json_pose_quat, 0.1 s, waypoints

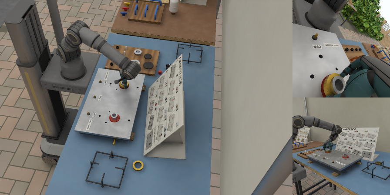R 391 -131 64, 0 0 -100, -49 87 0, 29, tips 14 11 105, 11 67 105, 5 37 60. Base. Camera 657 -1205 1229, -9 65 -76, 99 17 3
{"arm": {"position": [0.391, -0.131, 0.064], "rotation": [0.000, 0.256, -0.967, 0.001], "gripper": 0.029, "thumb": [0.014, 0.011, 0.105], "index": [0.011, 0.067, 0.105], "middle": [0.005, 0.037, 0.060]}, "base": [0.000, 0.000, 0.000]}

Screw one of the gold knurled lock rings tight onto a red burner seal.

{"arm": {"position": [0.391, -0.131, 0.065], "rotation": [-0.001, 0.251, -0.968, -0.005], "gripper": 0.032, "thumb": [0.009, 0.008, 0.105], "index": [0.016, 0.070, 0.105]}, "base": [0.001, 0.000, 0.000]}
